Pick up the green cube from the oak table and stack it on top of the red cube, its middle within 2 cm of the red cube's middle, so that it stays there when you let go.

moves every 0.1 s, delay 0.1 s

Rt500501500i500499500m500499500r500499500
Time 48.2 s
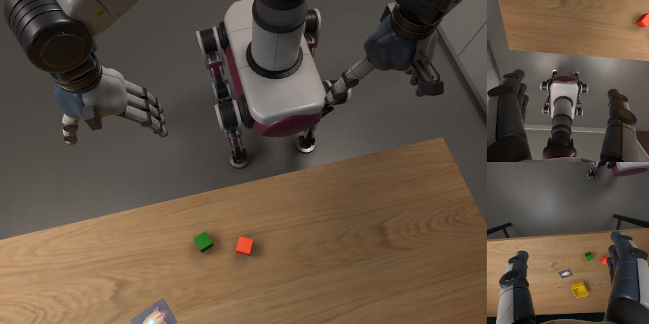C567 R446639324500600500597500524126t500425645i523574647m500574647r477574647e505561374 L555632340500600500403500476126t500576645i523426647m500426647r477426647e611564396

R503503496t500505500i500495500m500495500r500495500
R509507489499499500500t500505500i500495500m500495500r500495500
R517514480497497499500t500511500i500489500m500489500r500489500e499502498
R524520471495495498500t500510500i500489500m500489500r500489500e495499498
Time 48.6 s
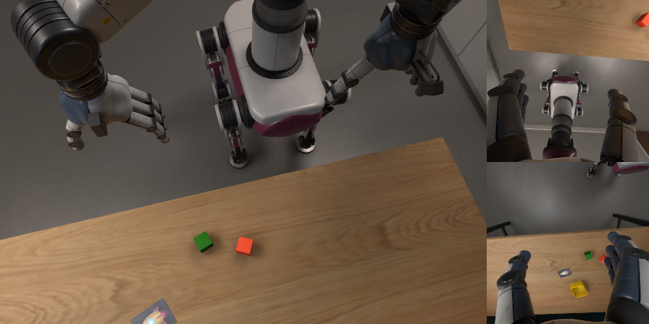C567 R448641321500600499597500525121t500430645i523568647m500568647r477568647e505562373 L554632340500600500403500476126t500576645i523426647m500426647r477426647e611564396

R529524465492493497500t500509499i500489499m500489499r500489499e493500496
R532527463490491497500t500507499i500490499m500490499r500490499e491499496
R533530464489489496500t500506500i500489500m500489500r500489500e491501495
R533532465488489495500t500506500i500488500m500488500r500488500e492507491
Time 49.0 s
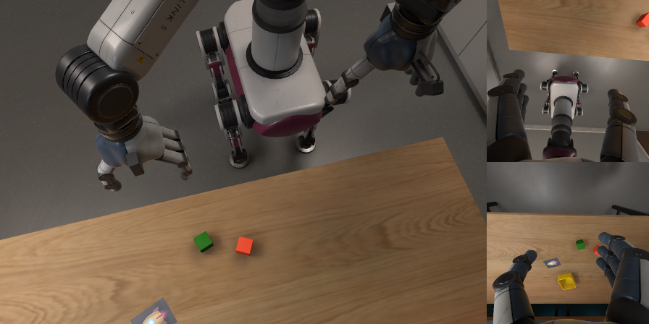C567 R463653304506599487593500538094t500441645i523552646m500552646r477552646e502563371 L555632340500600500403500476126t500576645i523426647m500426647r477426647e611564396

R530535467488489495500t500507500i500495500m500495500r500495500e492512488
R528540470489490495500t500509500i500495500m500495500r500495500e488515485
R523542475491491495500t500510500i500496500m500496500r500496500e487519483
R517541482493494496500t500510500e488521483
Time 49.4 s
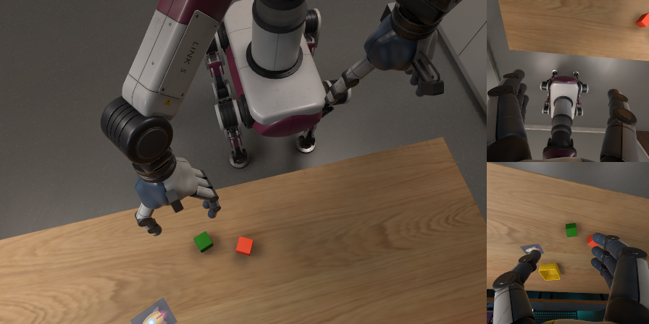C567 R474667293514596475587500550080t500448645i523546647m500546647r477546647e499568367 L555632340500600500403500476126t500576645i523426647m500426647r477426647e611564396

R511535489496496498500t500503500i500497500m500497500r500497500
R507526494498498499500t500514499i500491499m500491499r500491499
R503515497t500502500i500499500m500499500r500499500
R501506499t500501499i500499500m500499500r500499500
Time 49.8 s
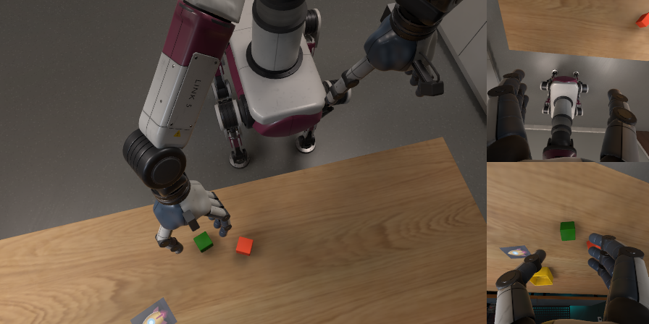C567 R478681288518594472584500554062t500459645i523538646m500538646r477538646e495577361 L555632340500600500403500476126t500576645i523426647m500426647r477426647e611564396

Rt500498500i500504501m500504501r500504501
Ri500502500m500502500r500502500
hold
R499502500
R500510500
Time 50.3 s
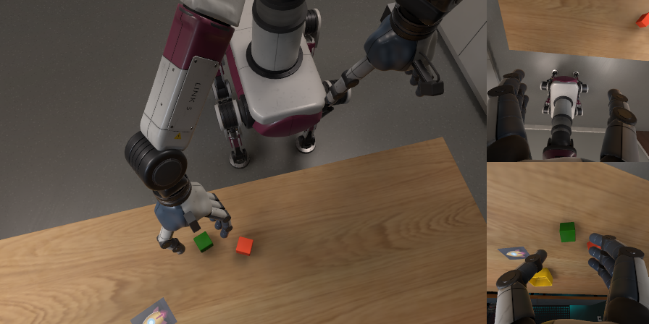C567 R478681288518594472584500554067t500456645i523541646m500541646r477542646e495577360 L555632340500600500403500476126t500576645i523426647m500426647r477426647e611564396

R501519500t500505500i500495500m500495500r500495500
R500523500499500500500
R500523500t500505500i500495500m500495500r500495500
R500517500t500501500i500499500m500499500r500499500
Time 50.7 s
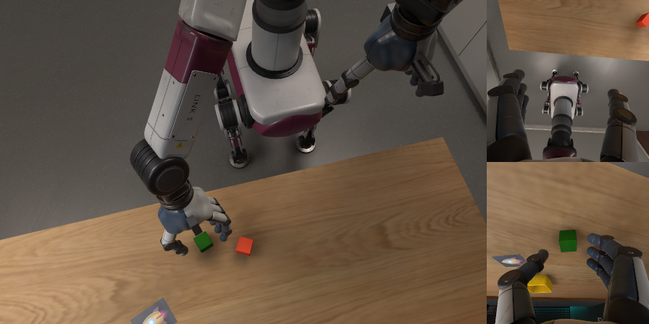C567 R478689288518594471584500554060t500460645i523538646m500538646r477538646e494581358 L555632340500600500403500476126t500576645i523426647m500426647r477426647e611564396

R500512500t500504500i500498500m500498500r500498500
Rt500503500i500498500m500498500r500498500
R500502500t500503499
Rt500501500i500499500m500499500r500499500
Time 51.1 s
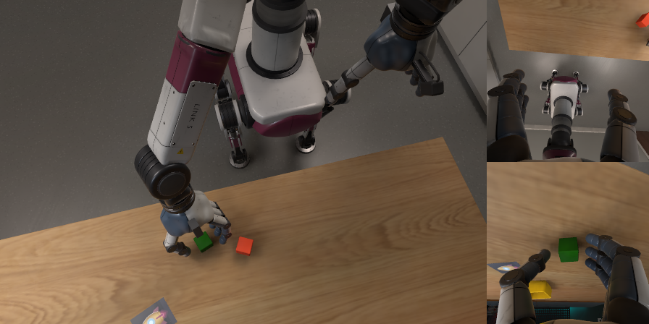C567 R478693288518594471584500554054t500464645i523535647m500535647r477535647e493584357 L555632340500600500403500476126t500576645i523426647m500426647r477426647e611564396

Rt500504500i500498500m500498500r500498500
Rt500504500i500496500m500496500r500496500
Rt500512500i500488500m500488500r500488500
Rt500512500i500488500m500488500r500488500
Rt500512500i500488500m500488500r500488500
Rt500503500i500499500m500499500r500499500
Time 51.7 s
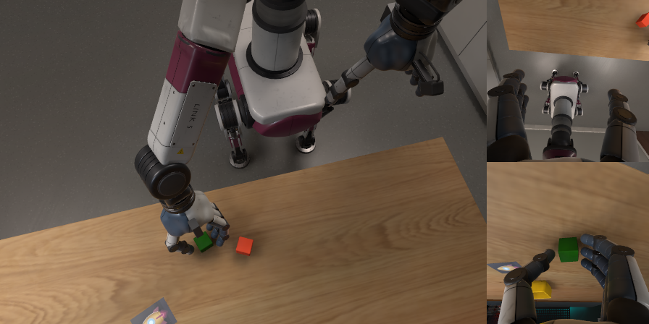C567 R478693288518594471584500554033t500474645i523525647m500525647r477525647e493584357 L555632340500600500403500476126t500576645i523426647m500426647r477426647e611564396

Rt500506498i500497499m500497499r500497499
Rt500502500i500499500m500499500r500499500
Rt500505499i500497500m500496500r500497500
Rt500507498i500496499m500494499r500496499
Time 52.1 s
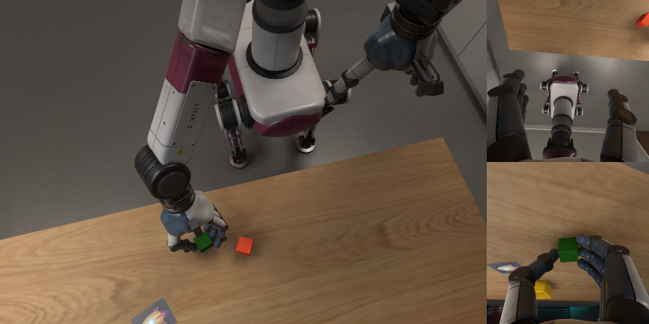C567 R478693288518594471584500554028t500478645i523521646m500523647r477521646e493584357 L555632340500600500403500476126t500576645i523426647m500426647r477426647e611564396

Rt500508497i500496499r500496499
Ri500496499m500493498r500496499
Rt500507498m500492498
hold
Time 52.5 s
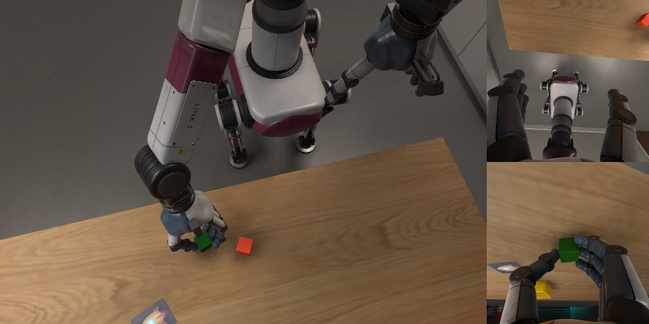C567 R478693288518594471584500554026t500480644i523519646m500523647r477519646e493584357 L555632340500600500403500476126t500576645i523426647m500426647r477426647e611564396

Ri500499500r500499500
hold
hold
R500492500
R501483500
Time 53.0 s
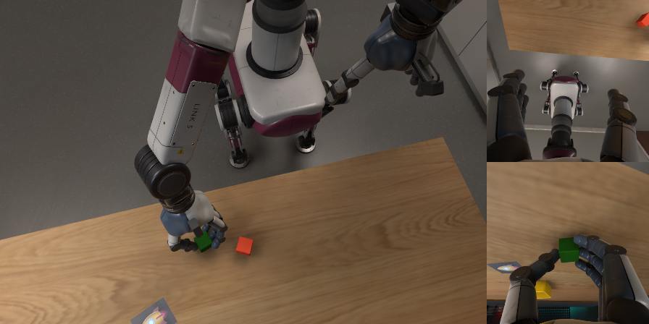C567 R478693288518594471584500554025t500480644i523518646m500523647r477518646e493584357 L555632340500600500403500476126t500576645i523426647m500426647r477426647e611564396

R503474499500496500500
R506470499500492500500
R509475498500487500500
R510483498501484500500m500491497r500498499
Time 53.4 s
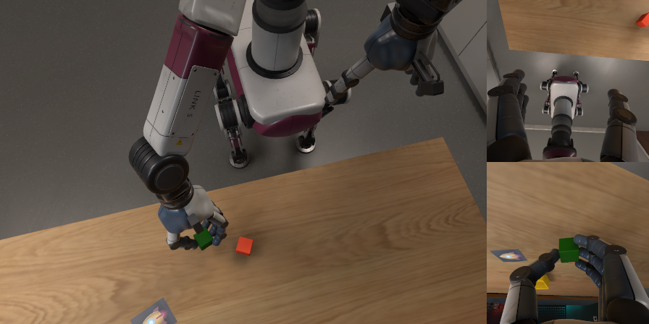C567 R479683288520594472581501559025t500480644i523518646m500523647r477518646e495578360 L555632340500600500403500476126t500576645i523426647m500426647r477426647e611564396

R512488498501482500500
R513491498500482499500
R515494497500482499500e494501498
R516497497500482500500e494503497
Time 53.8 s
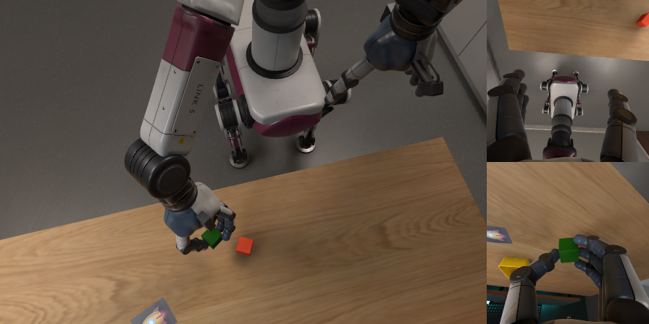C567 R485677287527594479562500579025t500480644i523518646m500523647r477518645e493577360 L555632340500600500403500476126t500576645i523426647m500426647r477426647e611564396

R517499497500482500500e498506497
R517499497500482500500e500509496
R519501498500482499500e500510496
R519502497500483499500e500510497
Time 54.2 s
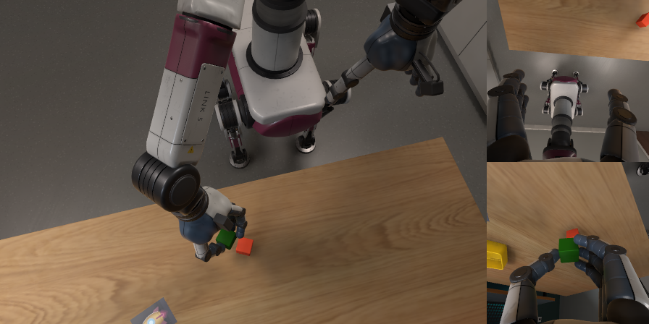C567 R493677286531594487539500592025t500480644i523518646m500523647r477517645e493580358 L555632340500600500403500476126t500576645i523426647m500426647r477426647e611564396

R517504497500489500500e502510497
R514505498500494500500
R509503499r500500501
hold
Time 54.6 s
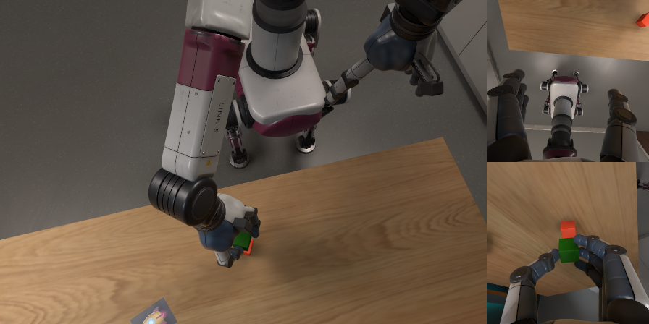C567 R499678285533594492525500597025t500480644i523518646m500523647r477517645e494584357 L555632340500600500403500476126t500576645i523426647m500426647r477426647e611564396

hold
hold
R499506500
R499511500
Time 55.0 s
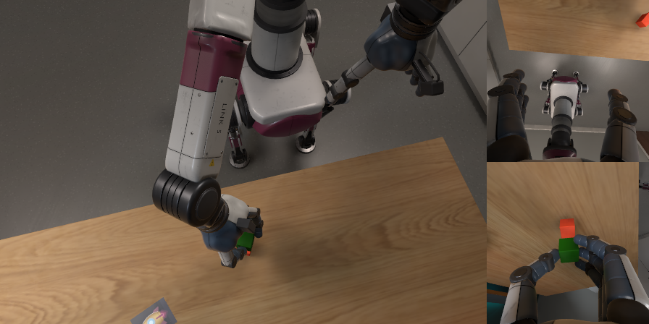C567 R500678285534594492525500597025t500480644i523518646m500523647r477518646e494583357 L555632340500600500403500476126t500576645i523426647m500426647r477426647e611564396

R499513500
R499511499
R500510500
R500509500
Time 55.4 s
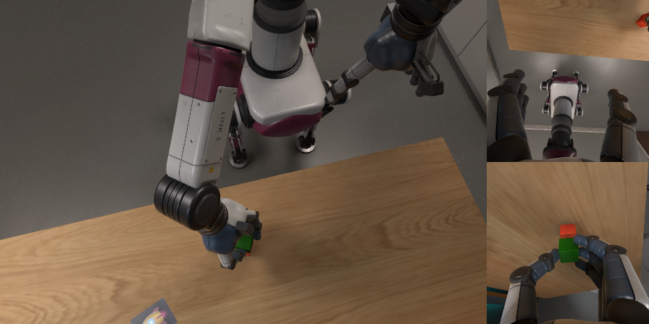C567 R499684285534594492525500597025t500480644i523518646m500523647r477518646e493587356 L555632340500600500403500476126t500576645i523426647m500426647r477426647e611564396

R500506500
R500503500
R500502500500500501500
Rm500490497r500499499
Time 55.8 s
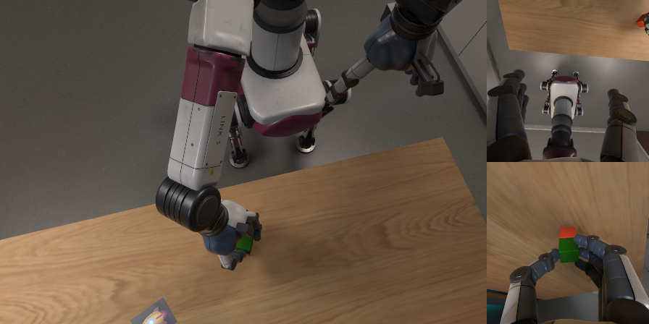C567 R499685285533594492525500597025t500480644i523518646m500523647r477518646e493588356 L555632340500600500403500476126t500576645i523426647m500426647r477426647e611564396

hold
hold
Rt500503499m500495499
Rt500501500i500500501m500500501r500500501
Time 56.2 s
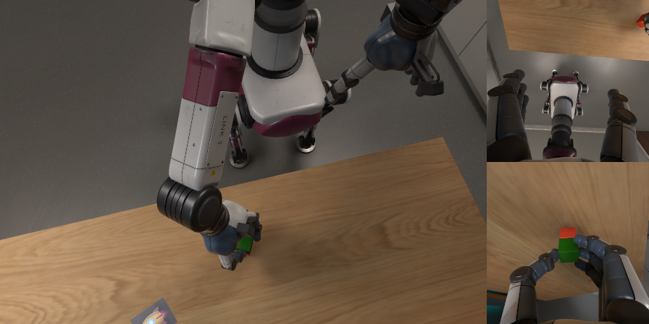C567 R499686285533594492525500597025t500479644i523518646m500522647r477517646e494588356 L555632340500600500403500476126t500576645i523426647m500426647r477426647e611564396

Rt500499500i500502500m500502500r500502501
Rt500497500i500503500m500503500r500503501
Rt500496500i500505500m500504500r500505500
Rt500491500i500510500m500507500r500511500
